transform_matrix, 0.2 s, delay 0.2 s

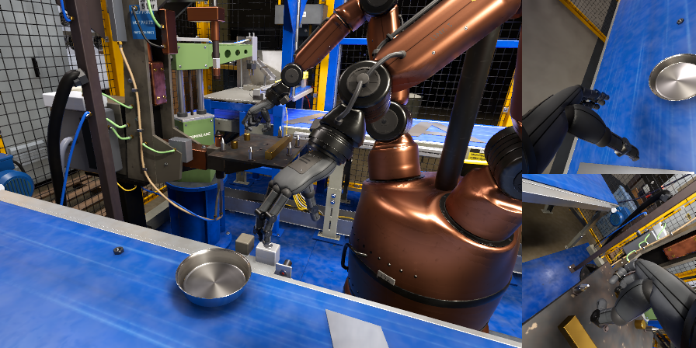R 324 -460 189, 0 -1 -100, 84 -55 0, 18, tips 13 18 90, 14 60 91, 5 36 61, -8 34 54. L 517 123 214, 0 0 -100, -100 -7 0, 81, tips 13 10 103, 18 -89 104, 3 -89 105, -11 -90 102. Camera 724 482 463, -37 -84 -38, -92 40 2
right matrix: 0.549 0.836 -0.003 0.324 0.836 -0.549 -0.012 -0.460 -0.012 0.004 -1.000 0.189; gripper: 0.018; thumb: 0.013 0.018 0.090; index: 0.014 0.060 0.091; middle: 0.005 0.036 0.061; ring: -0.008 0.034 0.054
left matrix: 0.071 -0.998 0.001 0.517 -0.998 -0.071 0.000 0.123 0.000 -0.001 -1.000 0.214; gripper: 0.081; thumb: 0.013 0.010 0.103; index: 0.018 -0.089 0.104; middle: 0.003 -0.089 0.105; ring: -0.011 -0.090 0.102

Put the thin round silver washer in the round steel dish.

right matrix: 0.768 0.640 -0.002 0.292 0.640 -0.768 -0.014 -0.483 -0.011 0.010 -1.000 0.190; gripper: 0.020; thumb: 0.013 0.016 0.090; index: 0.013 0.062 0.092; middle: 0.005 0.036 0.062; ring: -0.008 0.034 0.055
left matrix: 0.103 -0.995 -0.001 0.508 -0.995 -0.103 -0.005 0.213 0.005 0.002 -1.000 0.232
